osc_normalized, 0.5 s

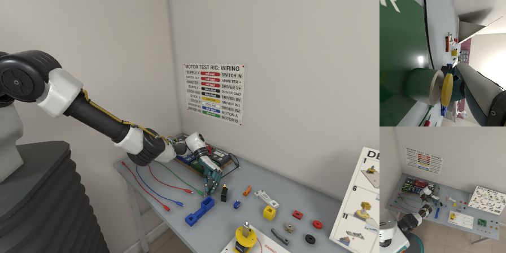R 117 -614 19, -59 36 -72, -52 -85 0, 1, tips 15 34 125, 16 56 126, 7 44 65, -10 42 58, -22 41 53. Base. Camera -463 -476 580, 91 -11 -41, -15 -99 -7

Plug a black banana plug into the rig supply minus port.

[-0.037, 0.039, 0.250, 0.000, 0.000, 0.000, 1.00, 0.001, -0.006, 0.005, 0.000, 0.006, 0.000, 0.000, -0.005, 0.019, 0.000, -0.007, 0.015, 0.005, -0.006, 0.007, 0.000, 0.000, 0.000]
